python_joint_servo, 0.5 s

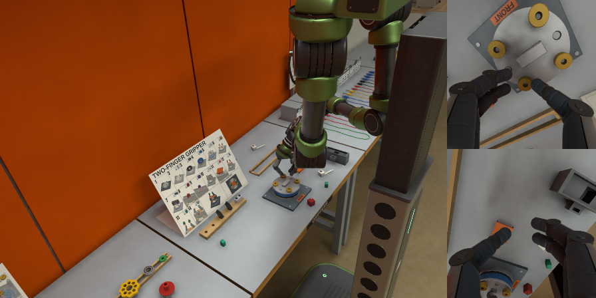R joints 32 -18 102 38 -68 108, 362 -320 921, 0 0 -100, -86 -51 0, 27, tips 0 -23 146, 12 21 146, -12 22 146. L joints -57 9 71 -38 -92 -70, 357 -85 898, 0 -1 -100, 66 76 0, 26, tips 0 22 145, 12 -21 146, -12 -22 147. Torso joints 844. Base. Camera -292 983 1883, 57 -60 -56, -76 -64 -10
right.servo_j([0.550, -0.310, 1.777, 0.663, -1.180, 1.892])
right.gripper.move(0.027)
right.move_thumb(0.000, -0.023, 0.146)
right.move_index(0.012, 0.021, 0.146)
right.move_middle(-0.012, 0.022, 0.146)
left.servo_j([-1.002, 0.154, 1.231, -0.666, -1.602, -1.226])
left.gripper.move(0.026)
left.move_thumb(0.000, 0.022, 0.145)
left.move_index(0.012, -0.021, 0.146)
left.move_middle(-0.012, -0.022, 0.147)
torso.move(0.844)
base.move(0.000, 0.000, 0.000)

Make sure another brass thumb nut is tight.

right.move_thumb(0.000, -0.022, 0.146)
right.move_index(0.012, 0.021, 0.147)
right.move_middle(-0.012, 0.021, 0.146)
left.servo_j([-1.033, 0.204, 1.150, -0.355, -1.963, -0.548])
left.gripper.move(0.027)
left.move_thumb(0.000, 0.023, 0.145)
left.move_index(0.012, -0.022, 0.146)
